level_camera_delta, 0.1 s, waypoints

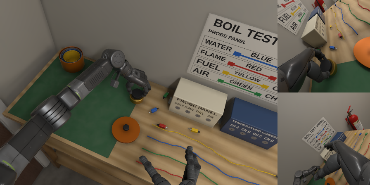R 108 529 180, -21 18 96, 98 3 21, 96, tips 15 -12 123, 21 106 124, 4 106 125, -13 107 122, -28 104 102. L 55 839 574, 1 100 1, -100 1 8, 40, tips 16 -19 124, 25 -74 125, 6 -73 125, -10 -42 56, -22 -42 51. Base. Camera 887, 6 82 56, 100 -7 0

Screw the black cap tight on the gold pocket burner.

R500500500500500500500i500500500m500500500r500500500 L498502500499500501488t500501500i500499500m500499500r500500500l501501501 B500500500
